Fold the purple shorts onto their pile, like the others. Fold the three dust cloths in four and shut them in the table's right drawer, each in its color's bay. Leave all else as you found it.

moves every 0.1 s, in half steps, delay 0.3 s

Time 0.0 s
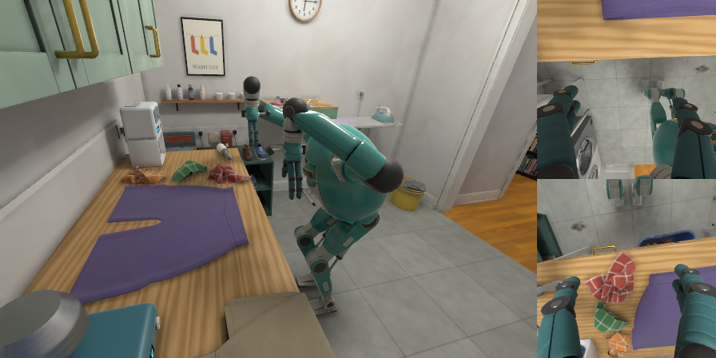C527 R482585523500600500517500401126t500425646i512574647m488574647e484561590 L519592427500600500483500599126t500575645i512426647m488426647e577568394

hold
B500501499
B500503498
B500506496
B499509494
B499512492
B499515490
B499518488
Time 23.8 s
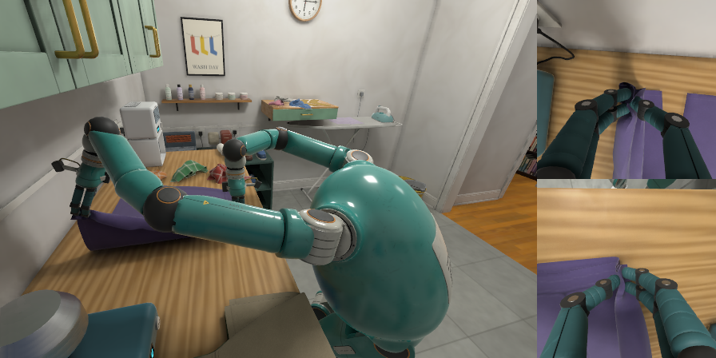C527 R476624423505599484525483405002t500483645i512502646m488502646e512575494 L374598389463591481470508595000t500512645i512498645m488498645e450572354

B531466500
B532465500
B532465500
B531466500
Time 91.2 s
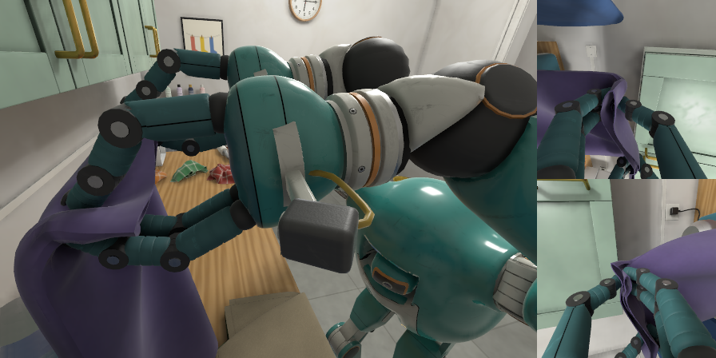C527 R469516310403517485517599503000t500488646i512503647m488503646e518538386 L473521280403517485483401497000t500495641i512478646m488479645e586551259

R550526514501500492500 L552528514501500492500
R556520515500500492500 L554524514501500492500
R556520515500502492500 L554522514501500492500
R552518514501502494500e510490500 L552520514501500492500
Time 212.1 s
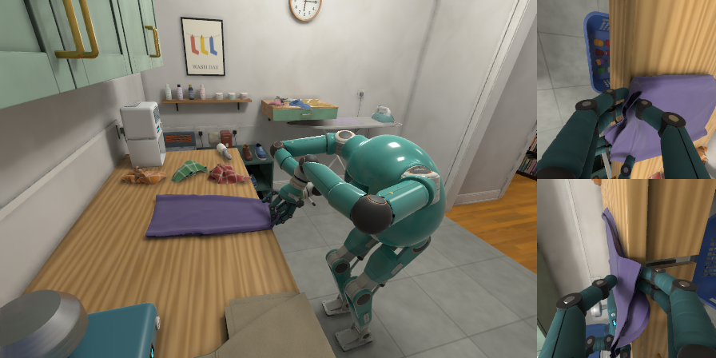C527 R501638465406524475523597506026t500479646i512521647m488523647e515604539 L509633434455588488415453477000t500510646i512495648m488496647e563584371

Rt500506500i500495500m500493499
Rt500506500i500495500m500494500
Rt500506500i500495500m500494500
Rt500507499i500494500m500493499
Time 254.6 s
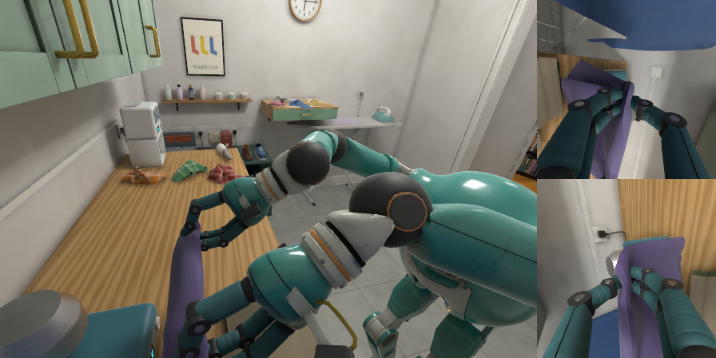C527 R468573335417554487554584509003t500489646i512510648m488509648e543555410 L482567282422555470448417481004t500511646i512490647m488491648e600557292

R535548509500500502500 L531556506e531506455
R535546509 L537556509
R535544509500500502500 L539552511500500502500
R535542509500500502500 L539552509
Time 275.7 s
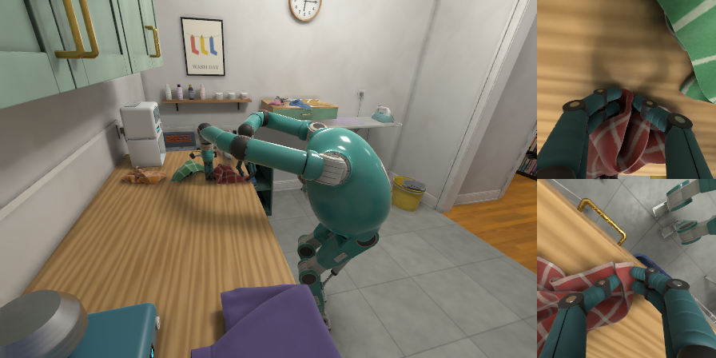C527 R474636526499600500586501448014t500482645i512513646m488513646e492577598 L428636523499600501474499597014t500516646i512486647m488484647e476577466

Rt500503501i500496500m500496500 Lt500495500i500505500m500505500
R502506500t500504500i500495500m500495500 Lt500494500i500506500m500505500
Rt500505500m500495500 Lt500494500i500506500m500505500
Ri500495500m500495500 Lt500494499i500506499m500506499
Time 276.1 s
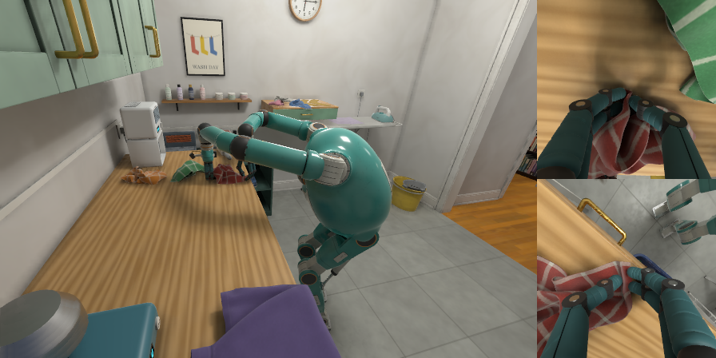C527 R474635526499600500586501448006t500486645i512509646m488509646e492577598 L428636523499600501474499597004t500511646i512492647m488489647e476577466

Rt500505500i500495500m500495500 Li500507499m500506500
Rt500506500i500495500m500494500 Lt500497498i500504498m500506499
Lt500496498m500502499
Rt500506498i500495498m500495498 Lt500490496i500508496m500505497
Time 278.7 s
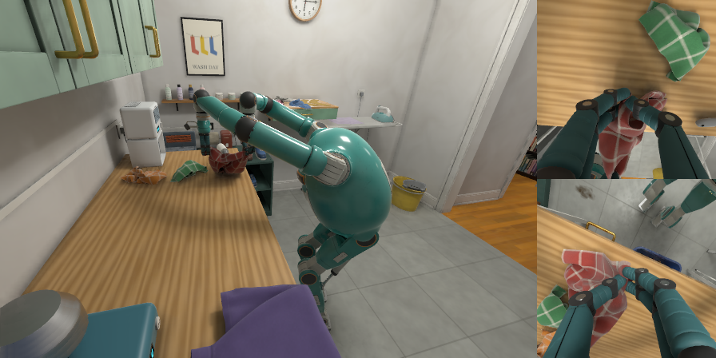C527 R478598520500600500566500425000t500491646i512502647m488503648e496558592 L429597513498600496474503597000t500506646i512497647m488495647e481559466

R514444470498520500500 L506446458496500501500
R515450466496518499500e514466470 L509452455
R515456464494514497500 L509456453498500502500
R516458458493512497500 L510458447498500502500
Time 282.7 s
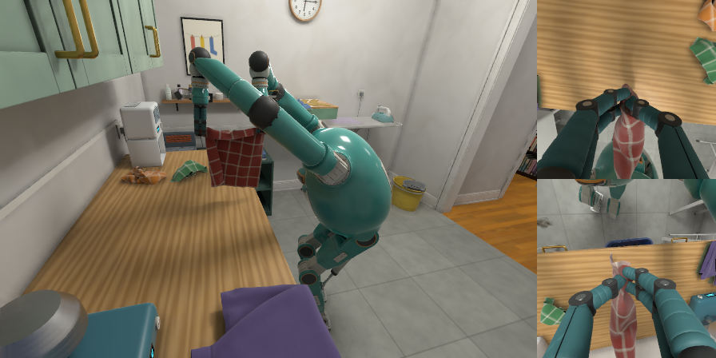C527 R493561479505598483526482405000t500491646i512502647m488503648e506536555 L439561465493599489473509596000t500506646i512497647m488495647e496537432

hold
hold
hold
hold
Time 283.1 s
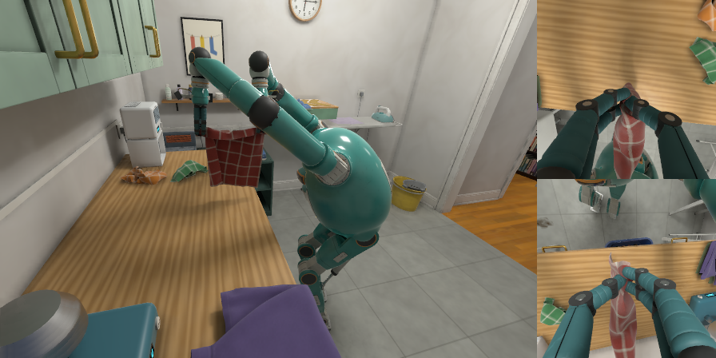C527 R493561479505598483526482405000t500491646i512502647m488503648e506536555 L439561465493599489473509596000t500506646i512497647m488495647e496537432

hold
hold
hold
hold
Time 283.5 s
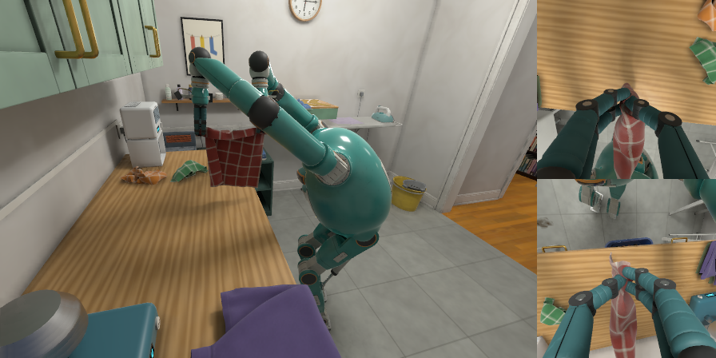C527 R493561479505598483526482405000t500491646i512502647m488503648e506536555 L439561465493599489473509596000t500506646i512497647m488495647e496537432

hold
hold
hold
hold
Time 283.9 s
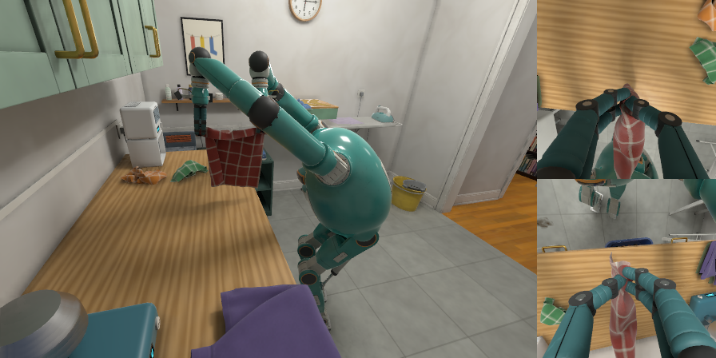C527 R493561479505598483526482405000t500491646i512502647m488503648e506536555 L439561465493599489473509596000t500506646i512497647m488495647e496537432

hold
hold
hold
hold
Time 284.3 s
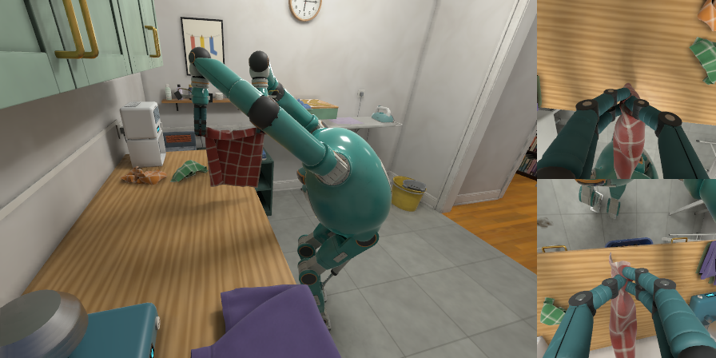C527 R493561479505598483526482405000t500491646i512502647m488503648e506536555 L439561465493599489473509596000t500506646i512497647m488495647e496537432

hold
hold
R497500516502500500500 L495500515
R492500531504500501500 L490500531502500502500
R490500541504500501500 L488502541
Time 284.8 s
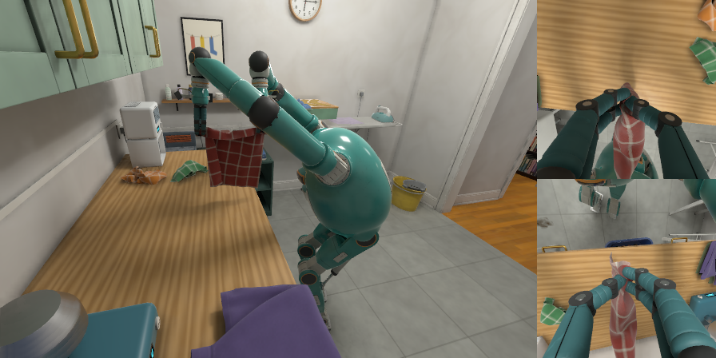C527 R493561479505598483526482405000t500491646i512502647m488503648e506536555 L439561465493599489473509596000t500506646i512497647m488495647e496537432

R490500541504502501500 L488504542502500500500
R491502539504500503500 L488504542504500501500
R490504541506500501500e500498533 L488504541
R488506541506500501500 L488504541504502503500
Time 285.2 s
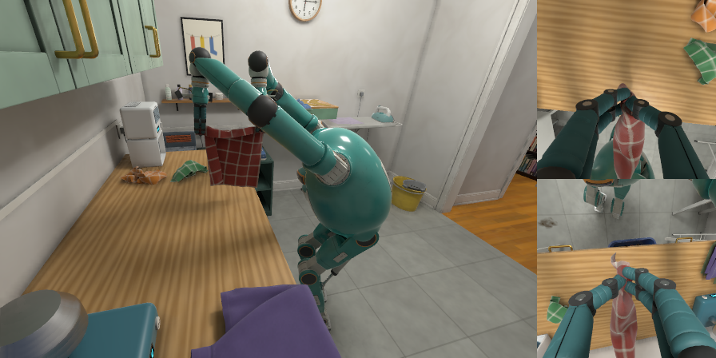C527 R492562486504599485526485405000t500491646i512502647m488503648e505536561 L437562471492599489473508596000t500506646i512497647m488495647e494537439

R488508541506500501500 L488506541504502503500
R488510541506500501500 L489510539504500503500
R489512539506500501500 L487514538504500501500
R489522539506500501500 L489526537
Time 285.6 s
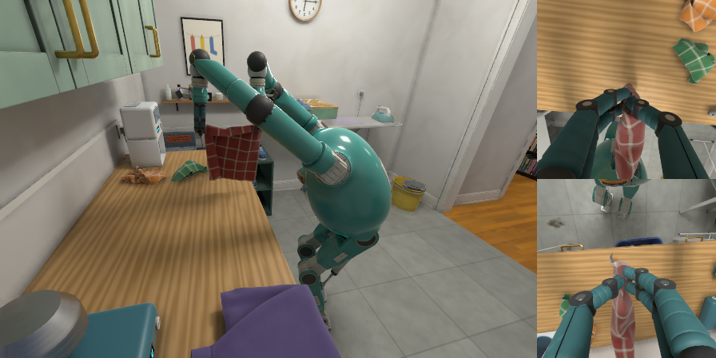C527 R490562494503599488526488404000t500491646i512502647m488503648e505536566 L434562479491599492474506596000t500506646i512497647m488495647e493538444

R489536539506500501500 L489540535502500500500
R492548531e493516537 L490552529
R496556520504502501500 L490560520502500500500
R502554502 L495558505
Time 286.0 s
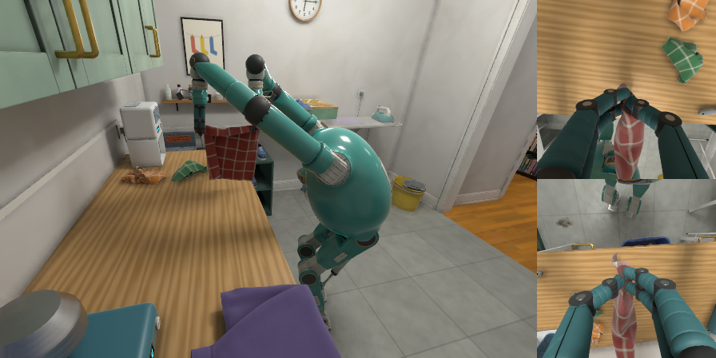C527 R487566502502600493526492404000t500491646i512502647m488503648e503538573 L432566488491599494474503597000t500506646i512497647m488495647e491540450

R503550482498500500500 L500554488
R509550465 L506550471500500498500
R513550456498500500500 L508550459501500496500e500512445
R516550448498500500500 L510550449e504512438
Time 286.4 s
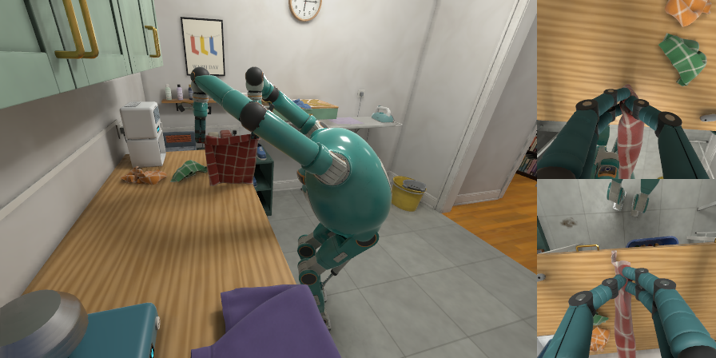C527 R486577507501600495525495403000t500491646i512502647m488503648e501543579 L430578492490599495474502597000t500506646i512497647m488495647e488545448

R517552444496500499500 L513550443501500496500e506516434
R514550448 L512548445e510516439
R511548451496500499500 L512548447500500498500
R513548454494500499500 L512548449498500498500
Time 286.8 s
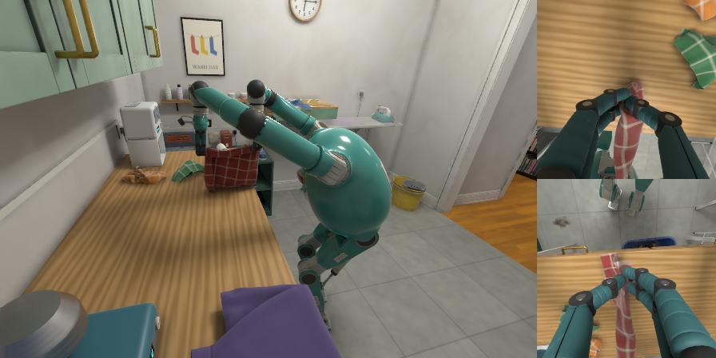C527 R489590496502600493525493404000t500491646i512502647m488503648e497548572 L432591482492600495474503597000t500506646i512497647m488495647e488549432

R513548454494500499500e491518470 L511546451499500496500
R513546454e495514464 L511546451
R511544451496500499500e495518464 L513544452498500498500
R511544451494500499500e494520466 L514542450498500498500
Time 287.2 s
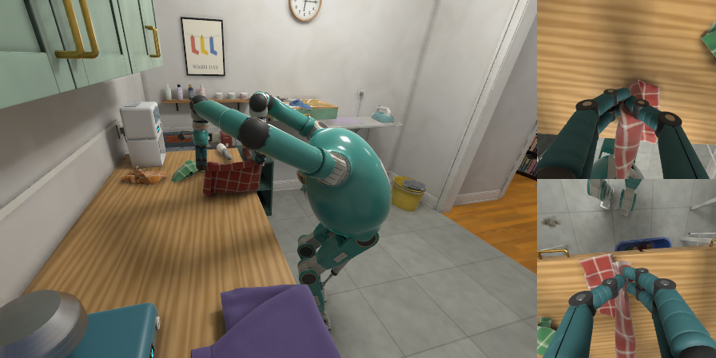C527 R492599486502600491525490404000t500491646i512502647m488503648e495551566 L434600472493600495474503597000t500506646i512497647m488495647e490552422

R513542456494500499500 L511542451
R513538456494500499500 L511540453500500498500
R511538455 L511540453499500496500
R510538457496500499500 L511536455
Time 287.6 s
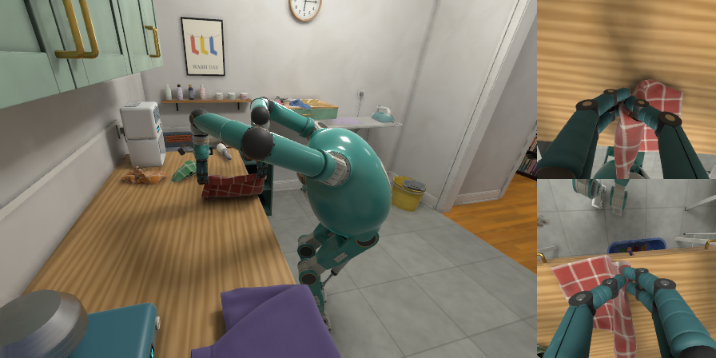C527 R494610476503599488525487404000t500491646i512502647m488503648e494555558 L437610461496600494474505596000t500506646i512497647m488495647e493556413

R510538457496500499500 L510536457500500498500
R510534459496500499500 L510534457502500498500
R511532461 L510532457502500498500
R511532463498500500500 L509528461504500499500
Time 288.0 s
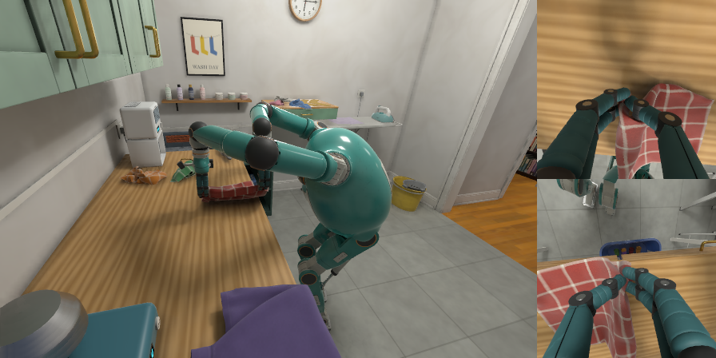C527 R497618466504599485525484405000t500491646i512502647m488503648e493560550 L439619451497600493474506596000t500506646i512497647m488495647e496560405

R509530463e508512467 L507526461
R509526465498500500500 L507526463502500498500
R510524467496500499500 L508526467502500498500
R508524471 L510524469502500498500
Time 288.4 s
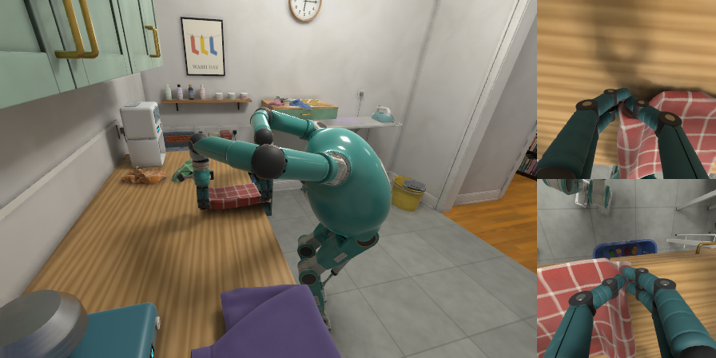C527 R499626457505598483525482405000t500491646i512502647m488503648e494565542 L442626442499600496474504597000t500506646i512497647m488495647e501563398

R507522473 L508520471504500501500
R507520473498500502500 L505518472
R506518477 L506516477502500498500
R503510486 L503510486
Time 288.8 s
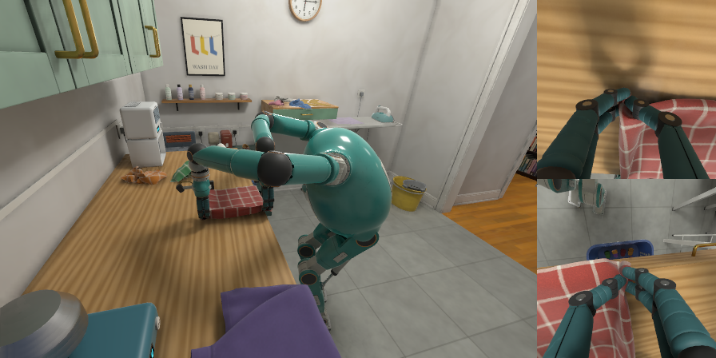C527 R501631450505598481525481405000t500491646i512502647m488503648e495568535 L443632434500600498475502597000t500506646i512497647m488495647e505566393

R501504496 L501502496500500500500
hold
hold
hold
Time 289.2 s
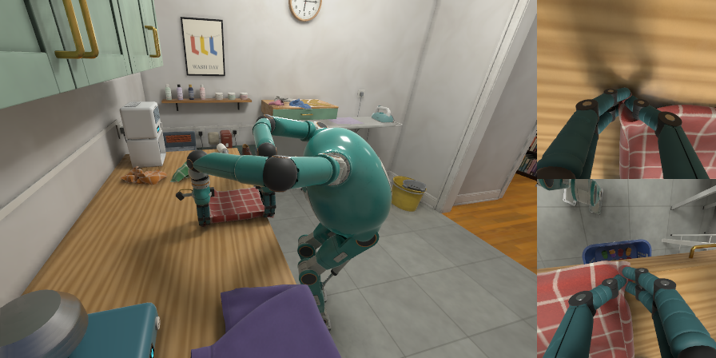C527 R502634445505598480525480405000t500491646i512502647m488503648e497570531 L445635430500600500474500597000t500506646i512497647m488495647e507567390

L496498499t500483491i500513493m500512494
L492494499t500498496i500499497m500499497
L490488498t500517500i500481500m500482500
L488482500t500525501i500480500m500478501
L489476502t500524501i500475500m500478501e496484509
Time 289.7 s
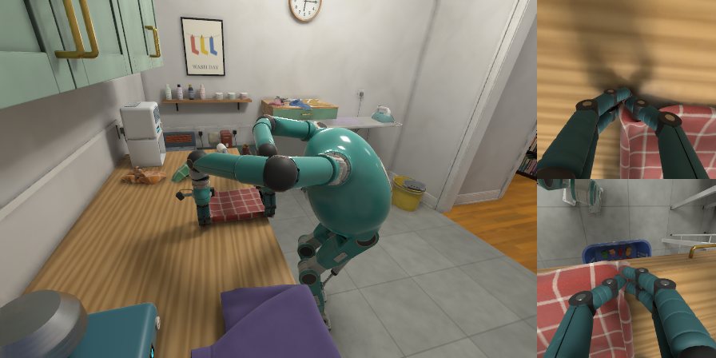C527 R502635445505598480525480405000t500491646i512502647m488503648e497570531 L444635429500600499474501597000t500506646i512497647m488495647e507567390

L493470505t500512500i500486500m500488500e496484509
L495468505
L497470507
L499468508
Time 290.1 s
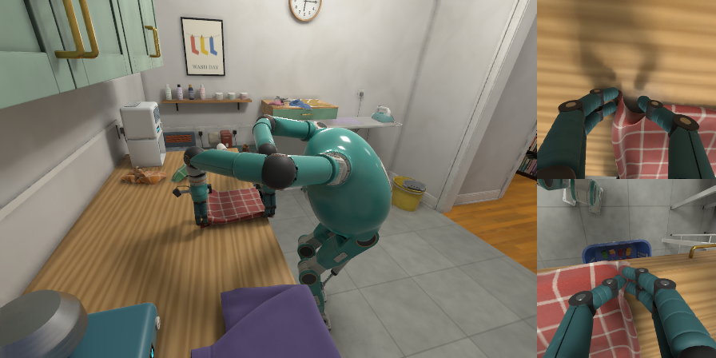C527 R502635445505598480525480405000t500491646i512502647m488503648e497570531 L442631430500600500474500597034t500527646i512477647m488475647e507565392

L500470508
L502474509
L502478509
L503484507
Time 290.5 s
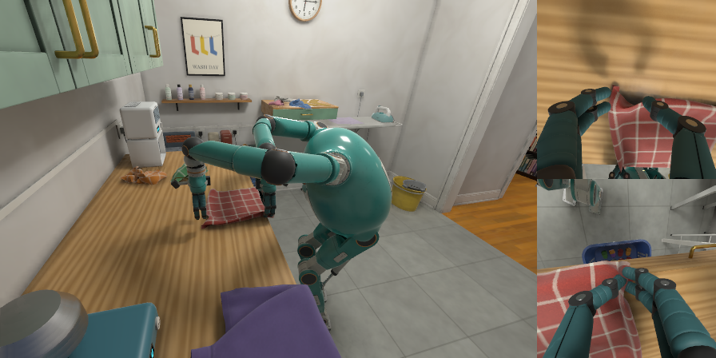C527 R503635445505598480525480405000t500491646i512502647m488503648e497570531 L442624431499600499474500597044t500531645i512470646m488470646e506563393

L503490505
L502496502
hold
L498500500
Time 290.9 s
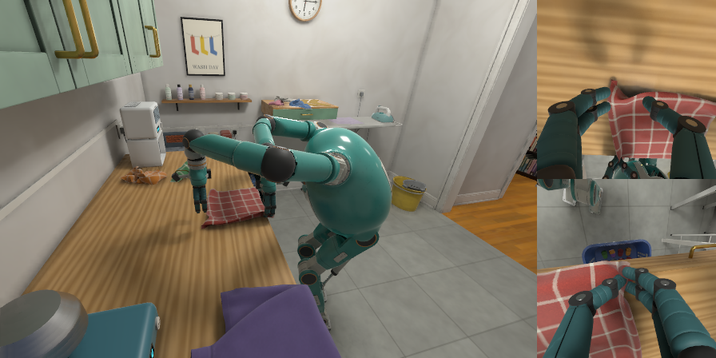C527 R503635445505598480525480405000t500491646i512502647m488503648e497570531 L442619433499600499474500597044t500531645i512470647m488470646e506562394

hold
L500500502
L504504509
L511508518
L514512525
L517518530
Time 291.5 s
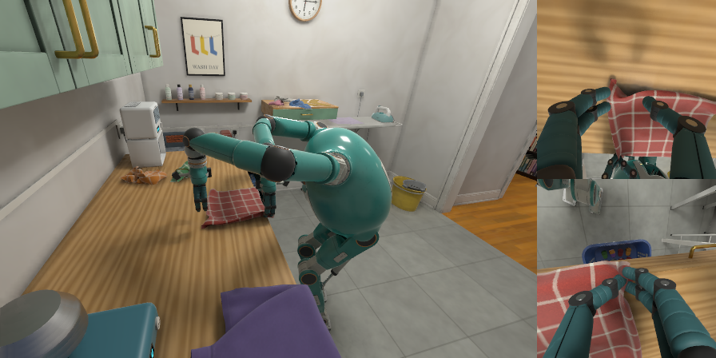C527 R503635445505598480525480405000t500491646i512502647m488503648e497570531 L443618433500600499474500597044t500531645i512470647m488470646e506562394

L516524532
L515528529
L512530523
L511532518
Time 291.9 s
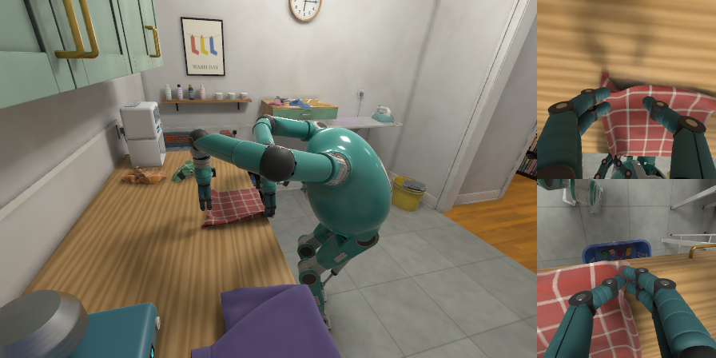C527 R502635445505598480525480405000t500491646i512502647m488503648e497570531 L446621439499600499474501597044t500531645i512470647m488470646e506562394

L508534514
L506536509e495502503
L503532507
L501524504
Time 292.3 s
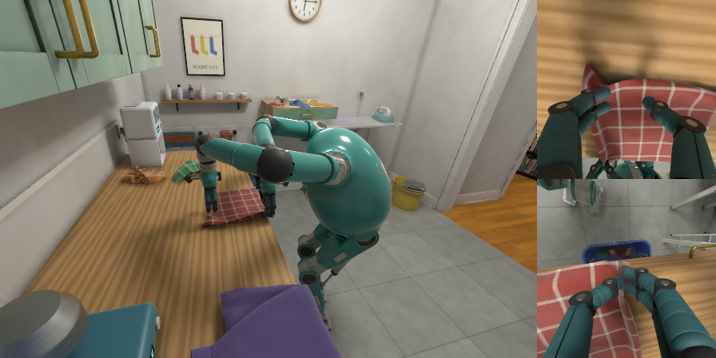C527 R503635445505598480525480405000t500491646i512502647m488503648e497570531 L449627444499600499474501597044t500531645i512470647m488470646e504563395

L500514502502500498500
hold
hold
hold
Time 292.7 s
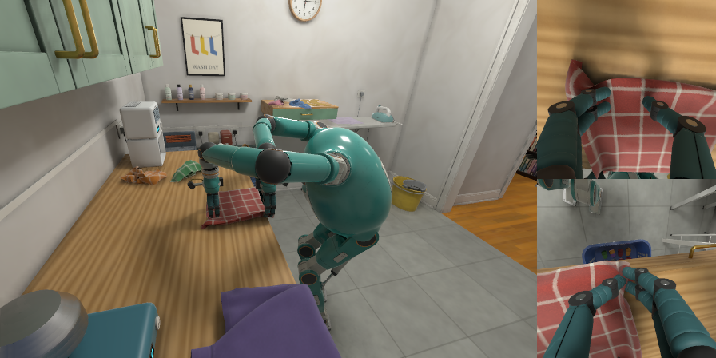C527 R502635445505598480525480405000t500491646i512502647m488503648e497570531 L450634446500600499474501597044t500531645i512470647m488470646e503564395

hold
L500502498
L500504498
L500504500
L499504504
L499504508
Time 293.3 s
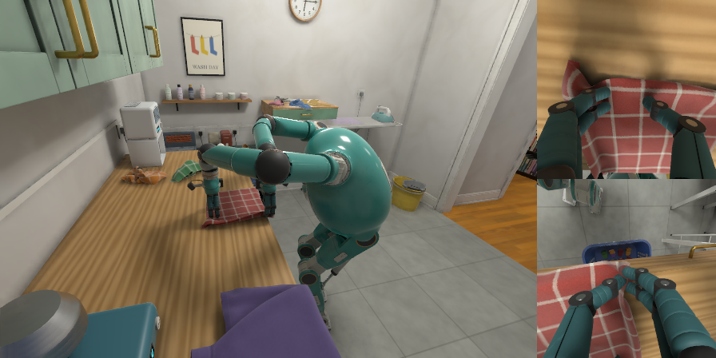C527 R502635445505598480525480405000t500491646i512502647m488503648e497570531 L450634446500600500474500597044t500531645i512470647m488470646e503565395

L497502514
L496502522
L495504526
L493504525i500501500
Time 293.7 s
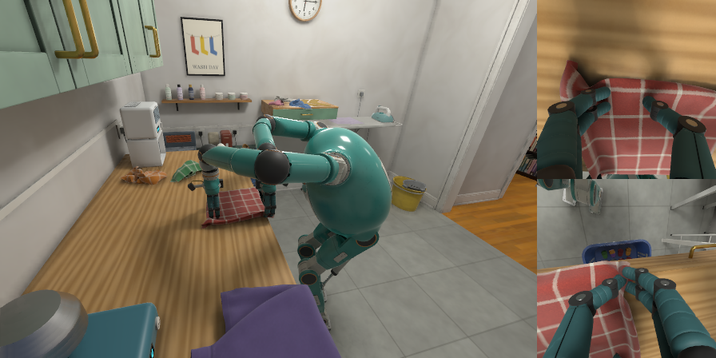C527 R503635445505598480525480405000t500491646i512502647m488503648e497570531 L449635447500600500474500597044t500531645i512470646m488470646e503565396

L493502525
L495502528
L495502526
L496502524
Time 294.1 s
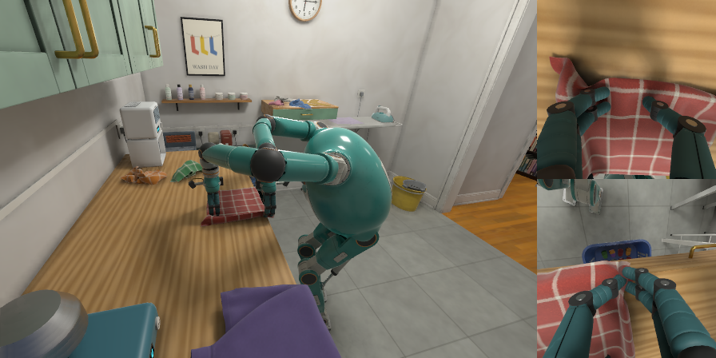C527 R503635445505598480525480405000t500491646i512502647m488503648e497570531 L449635452500600500474500597044t500531645i512469646m488470646e499565399

L495502515500500500500i500502500
hold
hold
hold
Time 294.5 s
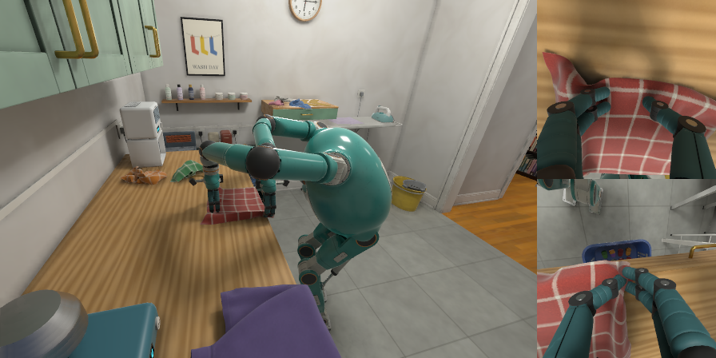C527 R503635445505598480525480405000t500491646i512502647m488503648e497570531 L448635457500600500474500597044t500531645i512469646m488470646e496565402

L498486498
L498472498
L495464495
L494462491i500499500
